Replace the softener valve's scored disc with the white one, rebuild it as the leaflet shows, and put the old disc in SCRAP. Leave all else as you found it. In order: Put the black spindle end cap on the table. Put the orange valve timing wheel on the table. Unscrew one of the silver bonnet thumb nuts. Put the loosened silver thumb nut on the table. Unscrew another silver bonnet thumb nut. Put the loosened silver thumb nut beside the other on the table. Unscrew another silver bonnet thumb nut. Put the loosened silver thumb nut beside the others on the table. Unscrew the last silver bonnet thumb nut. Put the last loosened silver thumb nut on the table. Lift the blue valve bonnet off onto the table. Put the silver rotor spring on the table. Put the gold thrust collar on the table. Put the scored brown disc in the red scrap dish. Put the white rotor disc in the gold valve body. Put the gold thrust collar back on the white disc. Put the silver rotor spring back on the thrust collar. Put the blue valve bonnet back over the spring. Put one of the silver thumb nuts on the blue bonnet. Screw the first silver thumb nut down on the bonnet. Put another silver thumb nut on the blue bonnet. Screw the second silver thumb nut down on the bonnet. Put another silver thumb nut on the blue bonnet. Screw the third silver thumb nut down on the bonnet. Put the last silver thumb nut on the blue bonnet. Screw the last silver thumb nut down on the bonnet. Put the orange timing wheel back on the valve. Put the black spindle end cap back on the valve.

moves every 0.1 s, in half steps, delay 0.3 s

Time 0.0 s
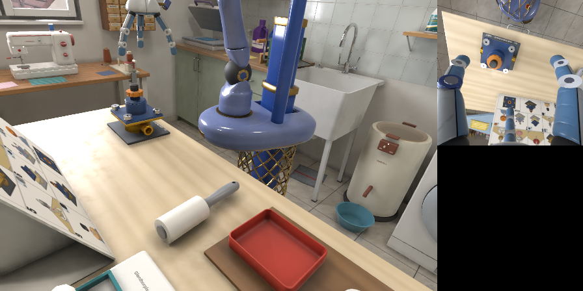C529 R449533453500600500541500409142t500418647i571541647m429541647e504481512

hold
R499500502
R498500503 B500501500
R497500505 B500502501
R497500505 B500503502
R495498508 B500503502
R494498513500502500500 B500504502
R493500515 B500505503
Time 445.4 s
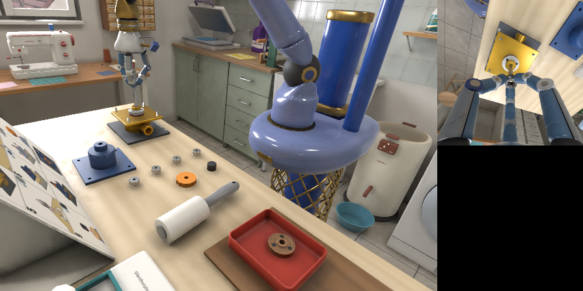C529 R436560460501600500417501444015t500485646i515508646m487508646e514477451

R500512500i488495494m510495495
R500512500
R500512500
R500512500
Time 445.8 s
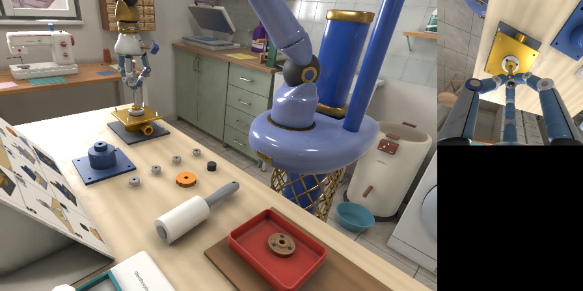C529 R436562460501600500417501444015t500485646i515508646m487508646e513477451

R500512500
R502510501
R502510501
R500510500
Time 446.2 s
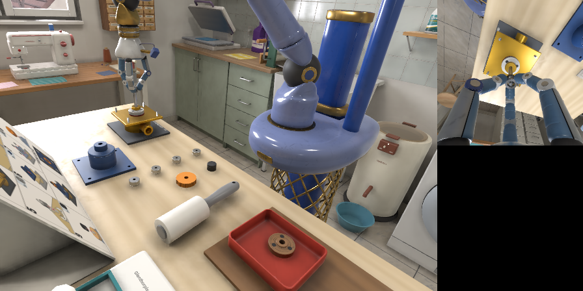C529 R436565460501600500417501444015t500485646i514508646m487507646e513478451

R500512500
R500512500
R500510500
R500510500
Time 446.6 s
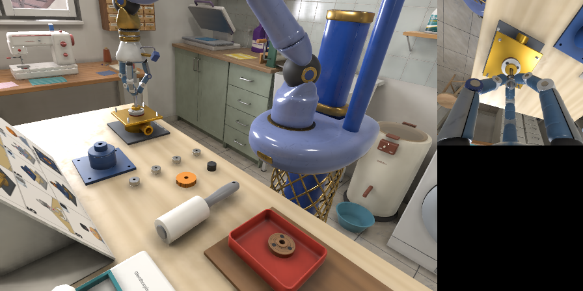C529 R436567460501600500417501444015t500485646i514509646m487507646e512478451

R500510500
R500512500
R500512500i489493494m511496495
R501512498
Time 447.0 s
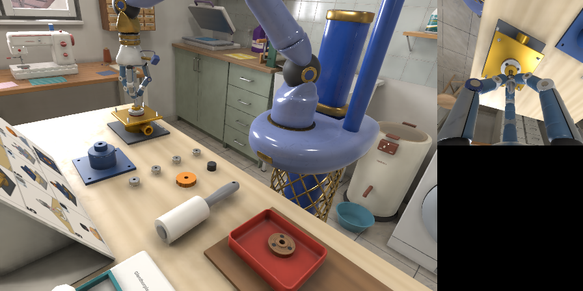C529 R436570460501600500417501444015t500485646i514509646m487507646e512479450

R501510498
R500510500
R500510500
R500512500
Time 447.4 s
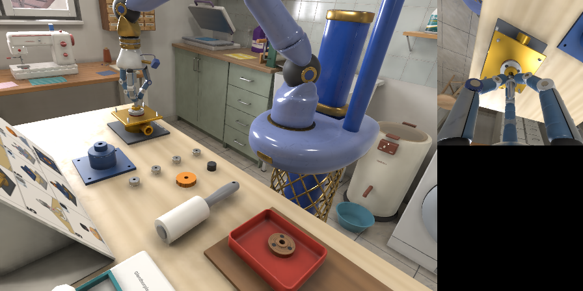C529 R436572459501600500417501444015t500485646i514508646m487508646e511480450

R500512500
R500510500
R500506500
R500504500
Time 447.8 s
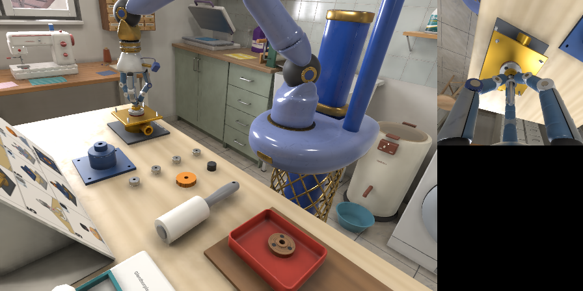C529 R436575459501600500417501444015t500485646i515508646m487508646e510480450

R500504500
hold
R500502500
R500504500
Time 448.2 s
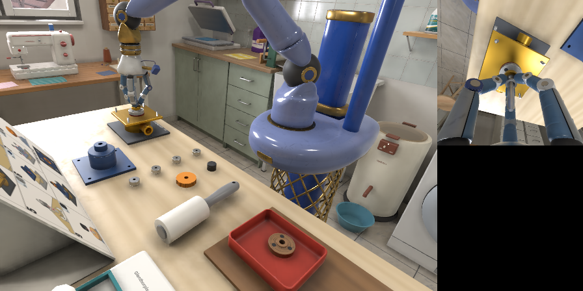C529 R436576460501600500417501444015t500485646i515508646m487508646e510481450

hold
R500500500
hold
R500500500
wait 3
Rt500504498i494497497m505498497
Rt500499500i499500500m501500500
Ri501500500m499500500
Rt500498500i501501500m499501500
Rt500498500i502501500m498501500
Rt500497500i502501500m498502500
Rt500492500i507504500m492505500
Rt500490500i507504500m491505500
hold
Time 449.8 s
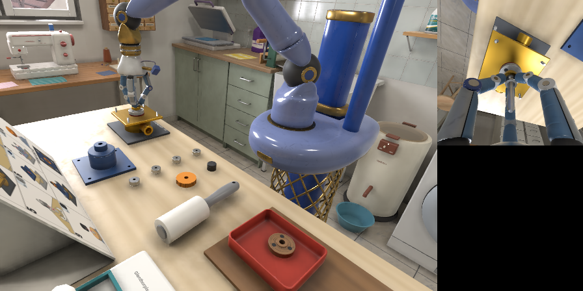C529 R436577459501600500417501444020t500482646i517509647m485509647e510481450

Ri503502500
hold
hold
hold
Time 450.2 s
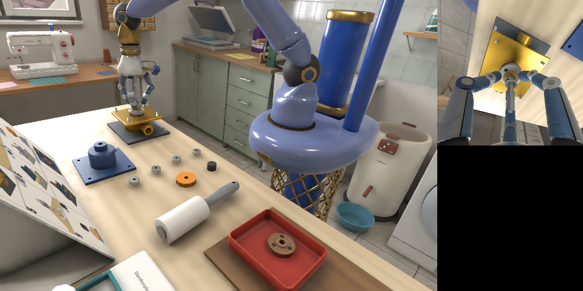C529 R436577459501600500417501444038t500473646i523513647m477514647e510481450

hold
R500494500t500494500i505503500m495503500
R500488500t500489500i510506500m490505500
R500478500t500484500i514508500m486508500
R500468500t500483500i515509500m485509500
R500456500
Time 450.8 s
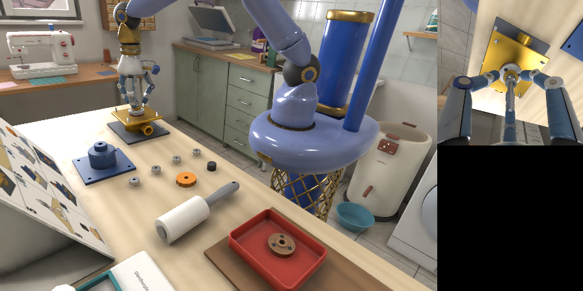C529 R436575459501600500417500444049t500467646i528516647m472516647e510480450

R500446500
R500434500
R500428496
R498444473
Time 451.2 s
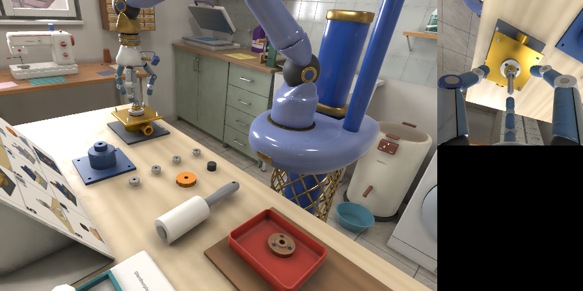C529 R436566459500600500417500444082t500450646i542524647m458525647e513478451

R494466446
R491490428
R490504423
R491508421
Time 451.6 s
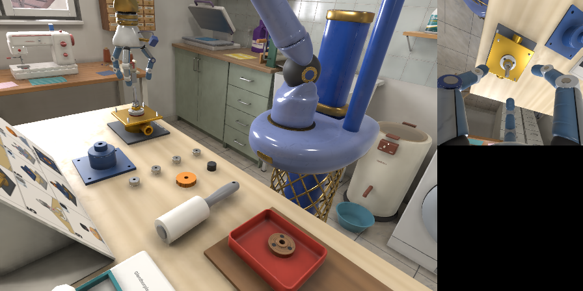C529 R435555454500600500417500444083t500450646i543525647m457525647e515476449

R489508420
R489512420
R489512420
R491516421
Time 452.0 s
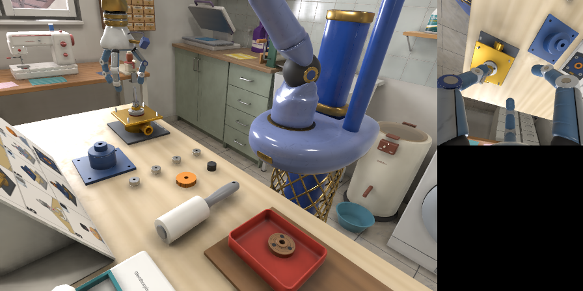C529 R433556437501600500417501444083t500450646i543525647m457525647e513479443

R491522424
R490530425
R491538428
R491544433
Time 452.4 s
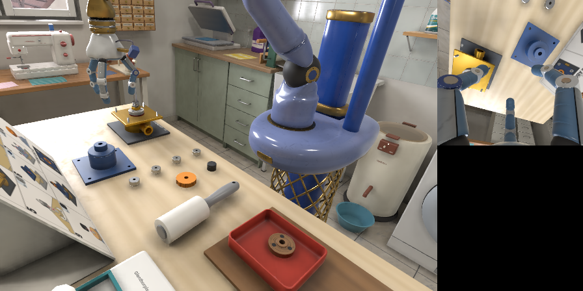C529 R431560418501600500417501444083t500450646i543525647m457525647e510484436

R491546440
R493548455
R497548472
R500544488
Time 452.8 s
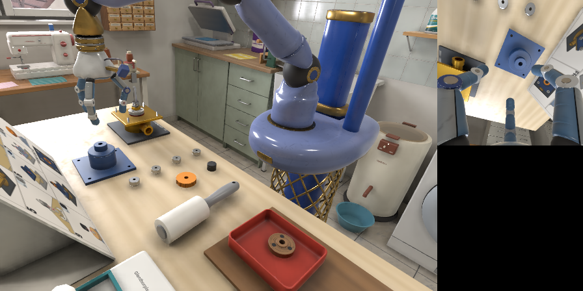C529 R429568406501600500417501444083t500450646i543525647m457525647e505492429

R500536496
R500524500
R500514500
R501506503
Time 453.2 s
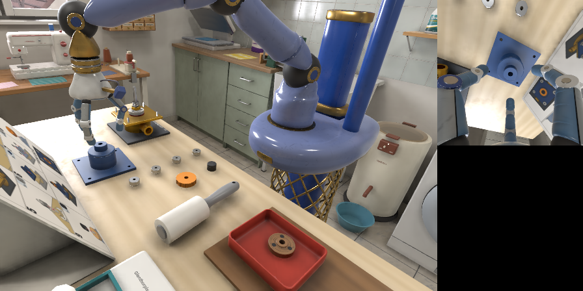C529 R428578402501600500417501444084t500450646i543525647m457525647e503496426

hold
hold
hold
hold
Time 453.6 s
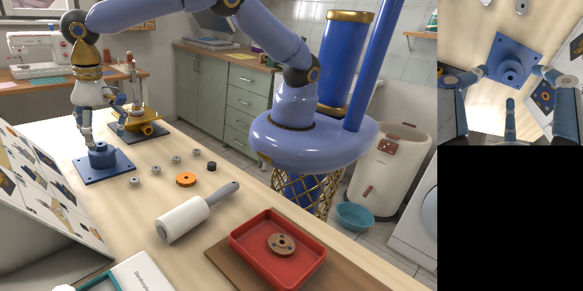C529 R428580402501600500417501444084t500450646i543525647m457525647e503496426

R500504500
R498510499
R498520499500502500500
R497526501
R499530502502502501500
R500532500
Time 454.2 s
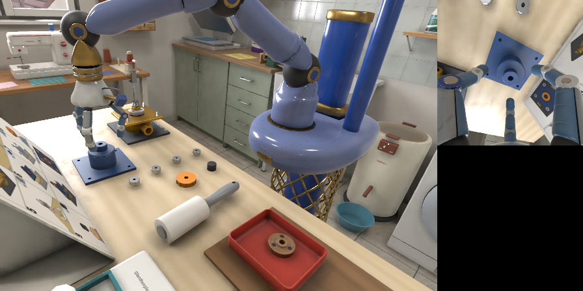C529 R428581402501600500417500444084t500450646i543525647m457525647e503497426

R501530498
R500528500
R502522501
R500516500
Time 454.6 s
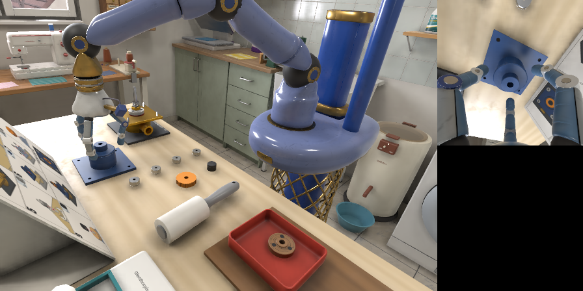C529 R428588402500600501416501446084t500450646i543525647m457525647e501500425

hold
R500502500
hold
hold
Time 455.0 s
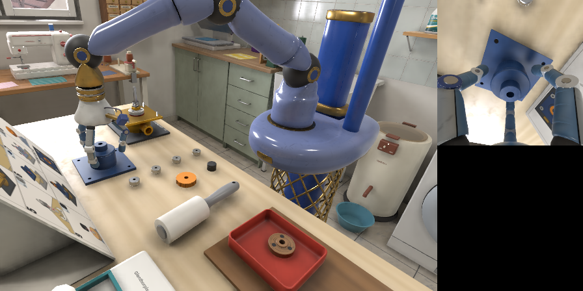C529 R428593402500600501416501446084t500450646i543525647m457525647e501501424

hold
Rt500505500i496497500m504497500
hold
Rt500505500i496497500m504497500
Rt500505500i496498500m504498500
Rt500505500i495498500m504498500
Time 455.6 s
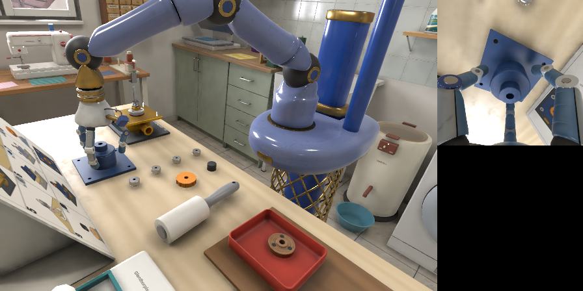C529 R428593402500600501416501446077t500453646i540523647m459523647e501501424

Rt500505500i495498500m504498500
Rt500505500i495497500m504497500
Rt500505500i496497500m505497500
Rt500505500i500499500
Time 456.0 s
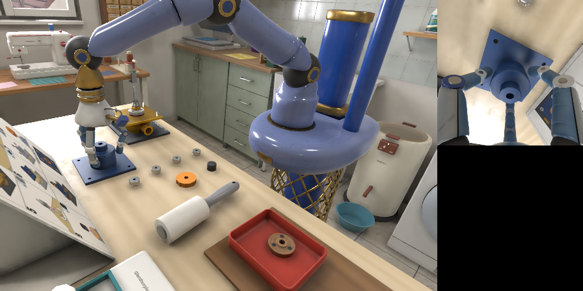C529 R428593402500600501416501446067t500459647i536521647m464521647e501501424

Rt500499500m505498500
Rt500506499i492495498m507496498
Rt500516495i478487492m520489493
Rt500527490i467481484m530482485
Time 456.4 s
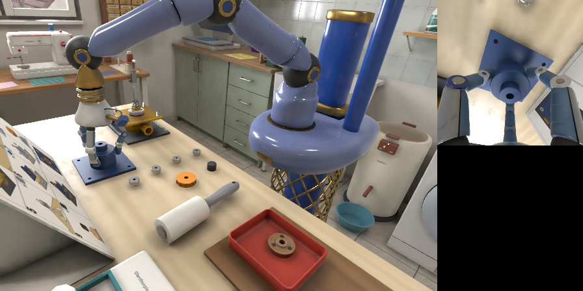C529 R428593402500600501416501446060t500462647i534520647m468518647e501501424

Rt500528489i465480483m533481483
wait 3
R500496500
hold
R500496500
hold
hold
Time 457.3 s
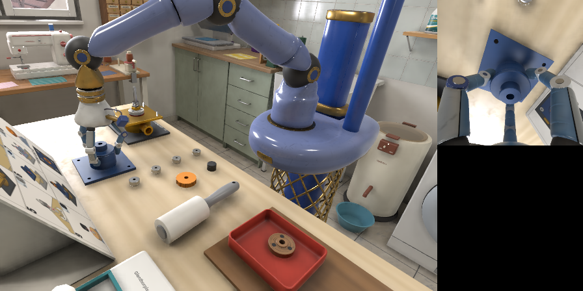C529 R428592402500600501416501446057t500464646i533520646m469518646e501501424

R500494500
R500490500
R500482500
R502476501
R500466500
R500458500
